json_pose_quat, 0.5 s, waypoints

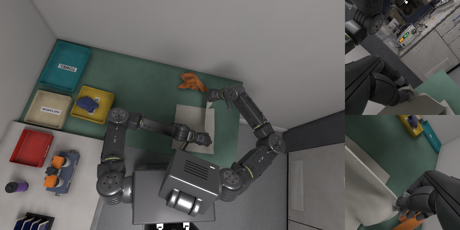R 522 -259 188, 12 -15 -98, 22 97 -12, 0, tips 18 41 104, 13 51 107, 4 33 102, -11 39 102, -24 40 92. L 267 -218 188, -6 -40 -91, 12 90 -41, 0, tips 11 -32 105, 19 -42 106, 4 -43 106, -10 -38 102, -23 -39 92. Base. Camera 105 79 1213, 30 -11 -95, -2 -99 11
{"right": {"position": [0.522, -0.259, 0.188], "rotation": [0.068, 0.107, 0.990, -0.066], "gripper": 0.000, "thumb": [0.018, 0.041, 0.104], "index": [0.013, 0.051, 0.107], "middle": [0.004, 0.033, 0.102], "ring": [-0.011, 0.039, 0.102], "little": [-0.024, 0.040, 0.092]}, "left": {"position": [0.267, -0.218, 0.188], "rotation": [0.014, -0.066, -0.976, 0.208], "gripper": 0.000, "thumb": [0.011, -0.032, 0.105], "index": [0.019, -0.042, 0.106], "middle": [0.004, -0.043, 0.106], "ring": [-0.010, -0.038, 0.102], "little": [-0.023, -0.039, 0.092]}, "base": [0.000, 0.000, 0.000]}

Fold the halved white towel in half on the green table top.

{"right": {"position": [0.526, -0.197, 0.161], "rotation": [0.091, 0.091, 0.984, -0.125], "thumb": [0.015, 0.063, 0.094], "index": [0.016, 0.031, 0.100], "middle": [0.004, 0.032, 0.102], "little": [-0.024, 0.041, 0.092]}, "left": {"position": [0.269, -0.167, 0.161], "rotation": [0.016, -0.057, -0.960, 0.272], "thumb": [0.015, -0.056, 0.095], "index": [0.016, -0.028, 0.099], "middle": [0.003, -0.036, 0.102]}}
